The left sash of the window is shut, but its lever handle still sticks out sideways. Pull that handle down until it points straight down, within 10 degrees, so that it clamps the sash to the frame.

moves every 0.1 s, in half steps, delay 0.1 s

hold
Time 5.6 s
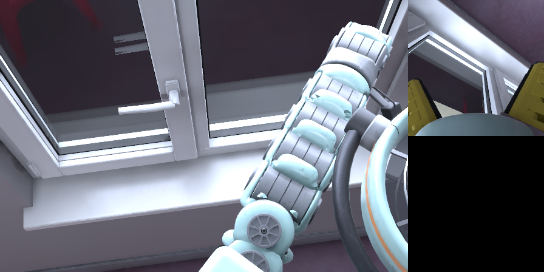C564 R552742375500600499439500421087e534674342

hold
Re494508501
hold
Re492512502
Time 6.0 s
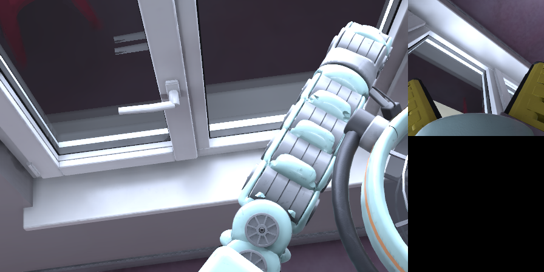C564 R552742376500600499439500421087e533675342

R500500500e492514502
Re489518502
Re487524501
Re487528501
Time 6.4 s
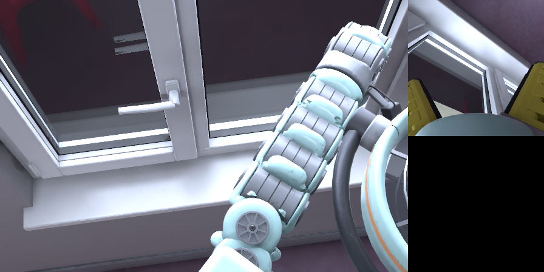C564 R552742376500600500439500421087e531679342

hold
Re494524501
Re497528501
R501502498
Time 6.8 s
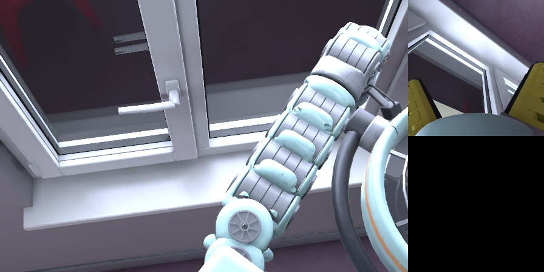C564 R552742375500600499439500421087e530683342

Re502530497
Re503540495
R497502501500500500475
R488498507504498500500e495524497
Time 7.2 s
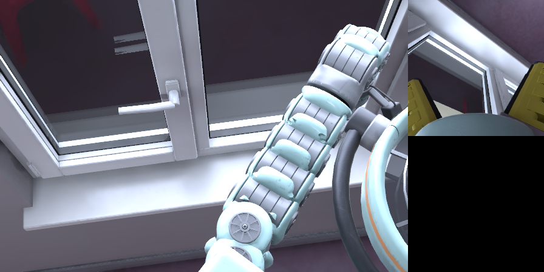C564 R552742376500600500439500421087e530688342

R478494512511494498500
R463492517515488495500
R449486520520484494500
R433484519526482493500
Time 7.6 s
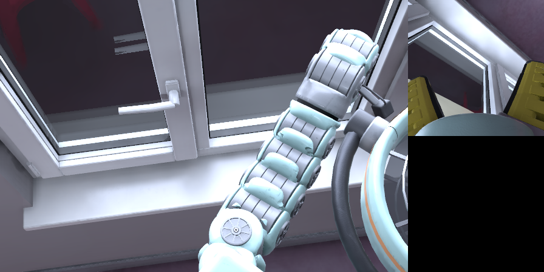C564 R547740378502600508443507418078e527694340

R422482514530480491500e474544448
R412482508530478491500
R407480504533478490500
R401486498531476492500
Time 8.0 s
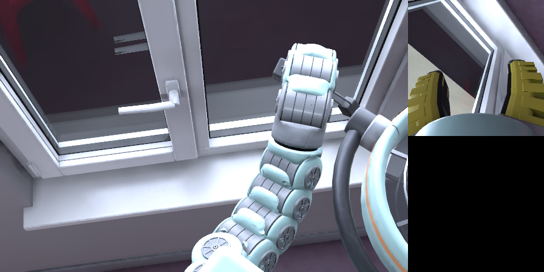C564 R529736381506595532459532415063e522703328

R397490494530476491500
R401496491527478491500
R403502488526478493500
R399506490528478494500
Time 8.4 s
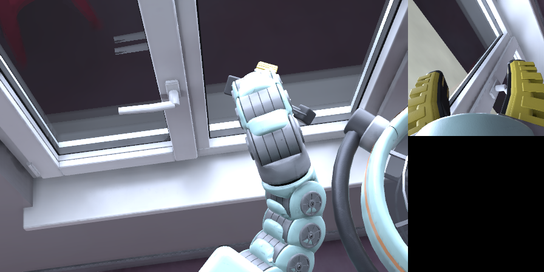C564 R511735379506587548473548417063e523706321

R395508490530478493500
R389512491530478493500
R388518493530476493500
R392524495530476493500e435582490
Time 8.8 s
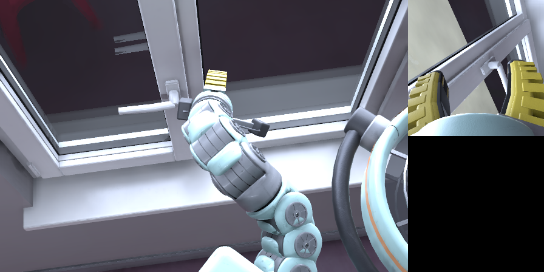C564 R490737376502575566488565425063e519710317

R395528497530476493500e429588488
R407530500528482494500e435574482
R421528501523484493500e447552483
R447524502518488495500e462540485
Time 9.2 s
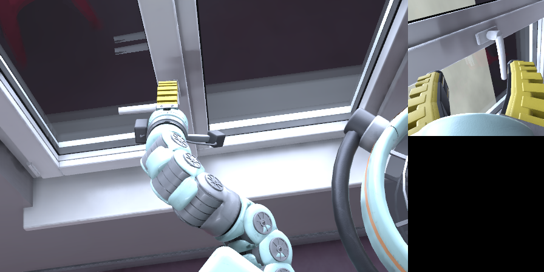C564 R470743376494562579501579438063e506724315

R463516502512492496500
R482510503506496499500
hold
hold
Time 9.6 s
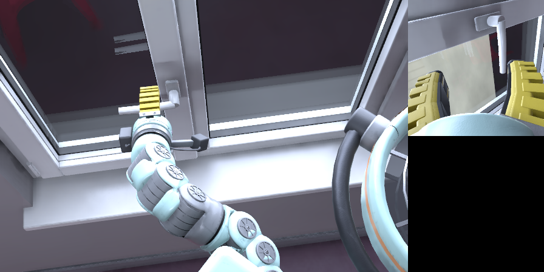C564 R463746376491556582506583444063e500730313

hold
R500504500
R500514500e500516500
R500530500e500534500
R500546500e500548500
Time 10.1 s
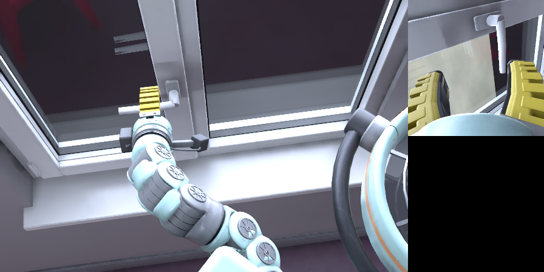C564 R463748376491556582506583444063e500733313

R500556500e499552497
R498556499e500550496
R500550500e502546497
R500544500e501544498
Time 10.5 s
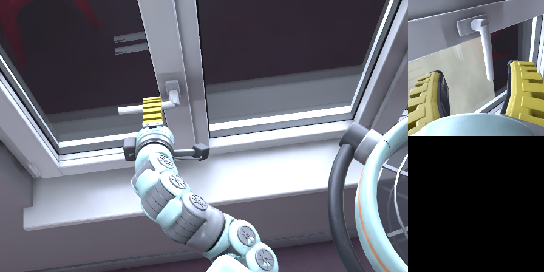C564 R463759376491556582506583444063e500743312

R502540501e502542501
R500544500e500544500
R502544501e500544500
R500536500e500538500
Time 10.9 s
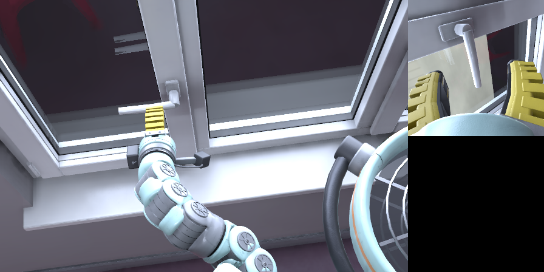C564 R463767376491556582506583444063e500752312

Re501524503
hold
hold
R498502499
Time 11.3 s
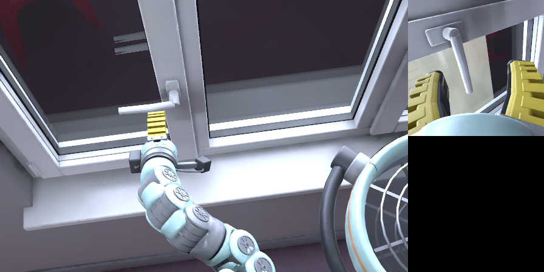C564 R463770376491556582506583444063e500755313

hold
hold
hold
R500500500
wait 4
R490504508507498500500
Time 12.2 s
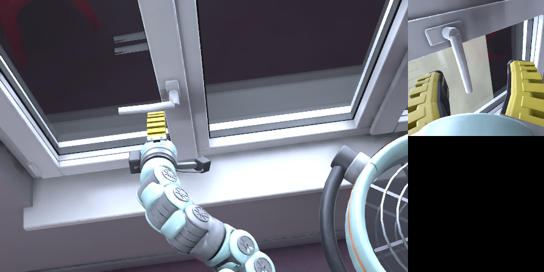C564 R463771376491556582506583444063e500755312

R480506516514494500500
R467512522522490500500
R458512528529488499500
R448514533533484500500
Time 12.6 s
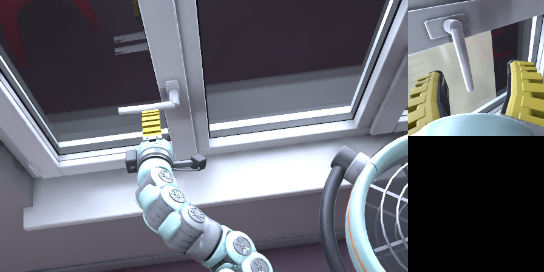C564 R460772379488549586508587451063e499757312

R449516539536484499500
R458516540533484500500
R469516537529486499500
R483516537519490500500
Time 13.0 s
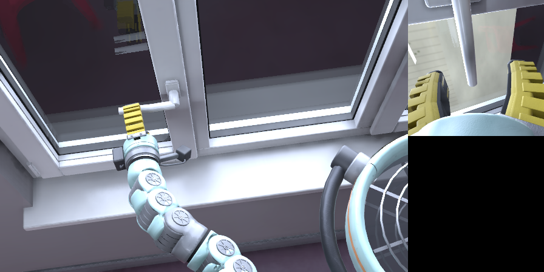C564 R450775387479528593511596473063e492764311

R492522535
R496528528504498498500
R501536517503500492500
R505542508504500483500
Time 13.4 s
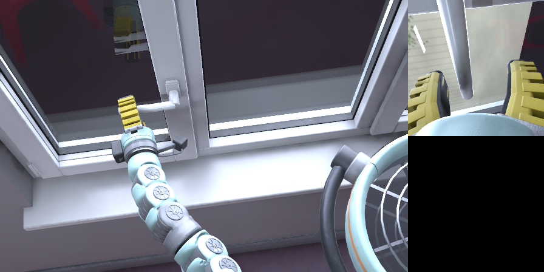C564 R447780395475520595514598483063e485768313

R510544506505498474500
R516558505504498467500
R526564505505500463500
R534564505504500460500
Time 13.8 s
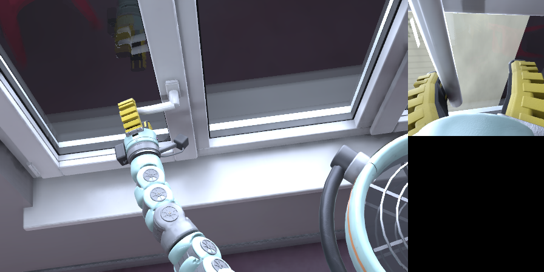C564 R449787396476519595530595489064e483771312

R541560507504502460505
R547556509504502460500
R552550507503500462500
R559548507503500462500
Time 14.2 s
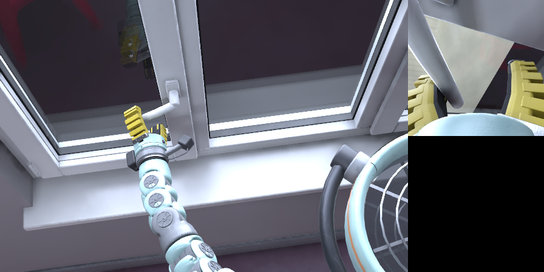C564 R453794398480519596551586494063e482774312

R565544506503502462500
R568534505504502464500
R569528507503500466500
R569520507503500469500
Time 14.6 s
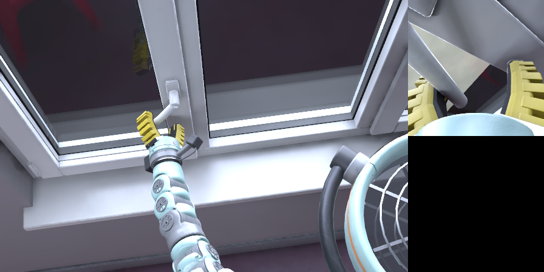C564 R461801399483520597572569498063e484776312

R568514505503502473500
R559508504502504478500
R554504504502502482500
R547502504501502487500
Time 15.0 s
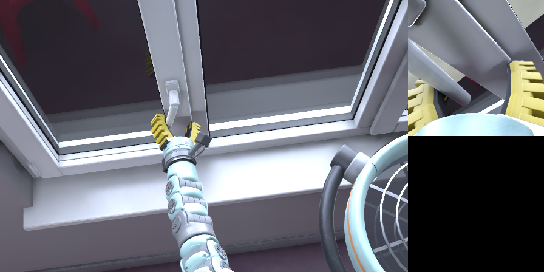C564 R470803400486520597585552501063e488777313

R546500503501502491500
R539500502503502492500
R538498503502504494500
R537498502500504496500
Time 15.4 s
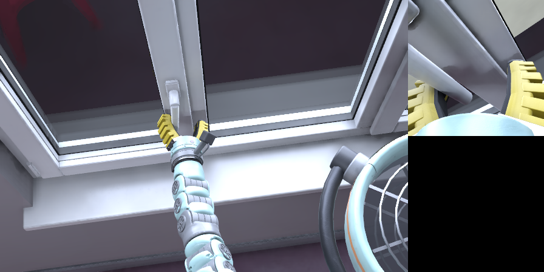C564 R473803400487520597589545502063e489776313

R537498502500502496500
R537496502500502496500
R537496502502502497500
hold
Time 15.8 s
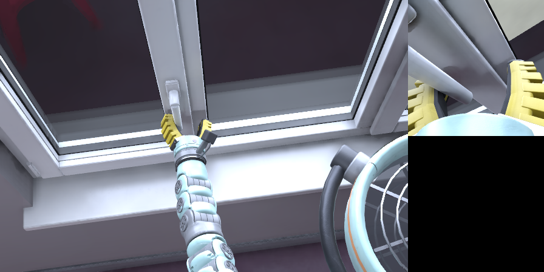C564 R475803401488521597591542502063e490776313

hold
hold
R514498497502498501520
R499498487502492501500
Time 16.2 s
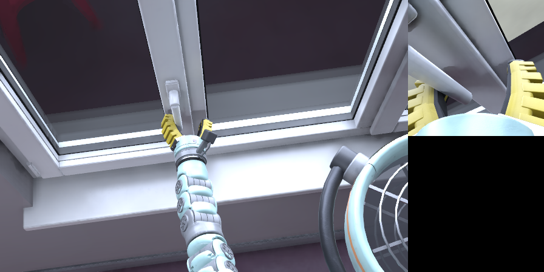C564 R475803401488521597591540503063e490776313

R489498469501486503500
R484500451501484503500
R481498440501482503500
R488496430502478501500
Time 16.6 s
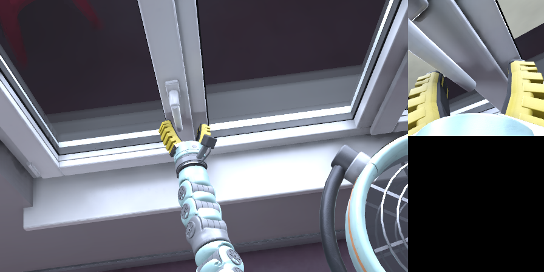C564 R473803394480520596591541511071e498778307

R495498426500476500500
R500498433500480500500
R500496452502486501500
R499496476502492501500
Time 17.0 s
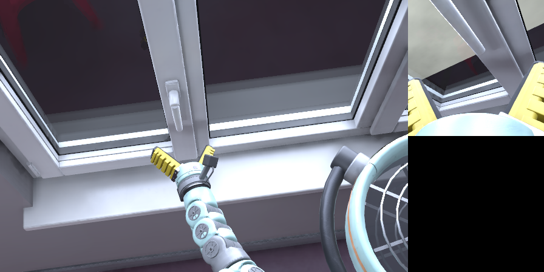C564 R472804381467521592589541523087e510779299

hold
hold
hold
hold
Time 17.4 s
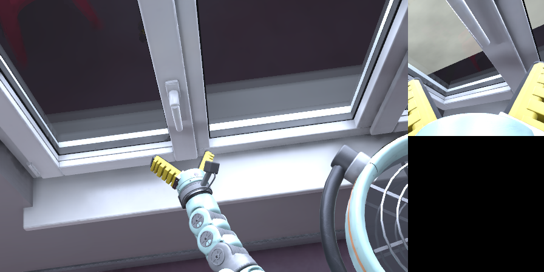C564 R472803379464521591588541525087e511779299

hold
hold
hold
hold
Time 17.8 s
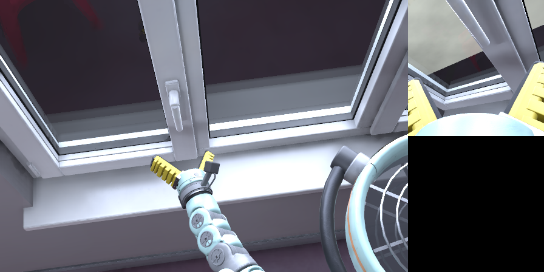C564 R472803379464521591588541525087e511779299

hold
hold
hold
hold
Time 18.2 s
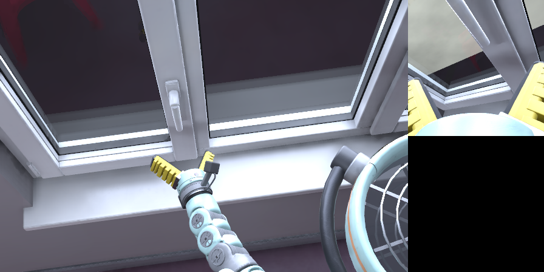C564 R472803379464521591588541525087e511779299

done
